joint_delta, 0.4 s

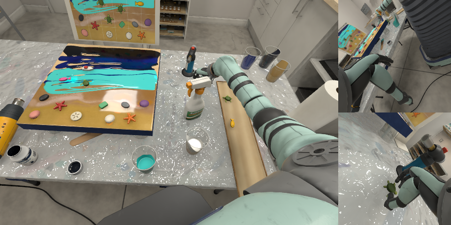R joints 31 40 -2 61 70 -64 -6, 576 -438 14, 0 1 -100, 98 20 0, 21, tips 13 15 90, 14 61 91, 5 36 61. L joints -21 68 22 90 140 -99 -53, 270 518 101, -7 -3 -100, -41 91 0, 81, tips 13 16 100, 18 -95 101, 3 -95 102. Torso joints 255. Base. Head -25 50. Camera 118 -32 610, 49 -27 -83, -42 -91 5

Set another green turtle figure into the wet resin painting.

R513489492488464515536501t501501500i500503500m500500502 Lt500500500i500500500 B500500500 E501500
